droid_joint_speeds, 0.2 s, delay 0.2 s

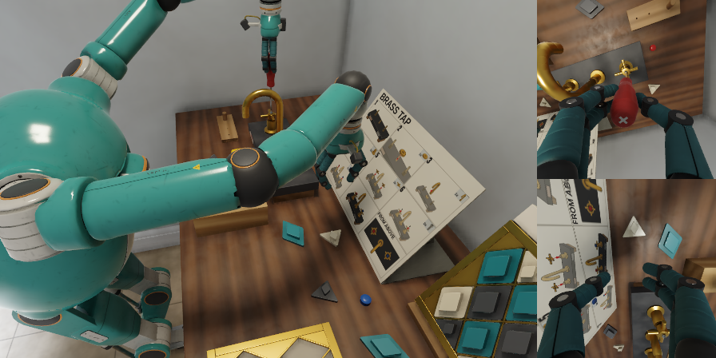R joints 112 32 -69 50 90 -97 -139, 632 -77 149, 0 0 -100, -100 -1 0, 44, tips 0 -31 146, 12 30 147, -12 30 147. L joints 138 72 -104 74 -62 96 98, 554 310 287, 0 0 -100, 34 94 0, 18, tips 0 18 145, 12 -18 146, -12 -16 146. Torso joints 427. Base. Camera 342 -656 692, 15 74 -65, 98 -21 -2

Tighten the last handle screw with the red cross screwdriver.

[0.07, 0.05, 0.02, 0.07, 0.01, -0.04, 0.04, 0.65, 0.000, 0.000, 0.000, 0.000, 0.000, 0.000, 0.000, 0.000, 0.000, 0.35, -0.02, -0.42, 0.00, 0.20, -0.11, 1.61, 0.98, 0.000, 0.000, 0.000, 0.000, 0.000, 0.000, 0.000, 0.000, 0.000, -0.020, 0.000, 0.000, 0.00]
